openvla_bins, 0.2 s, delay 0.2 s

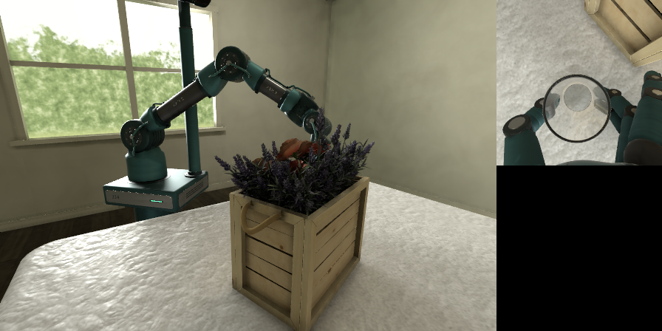R 242 110 732, 8 96 -25, -99 5 -15, 49, tips 0 -38 144, 35 89 140, 12 28 147, -12 31 147, -35 89 140. Camera 361, -1 -97 -25

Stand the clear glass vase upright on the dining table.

116 108 130 128 123 127 68 128 128 128 128 128 128 128 128 128 128 128 128 128 128 128
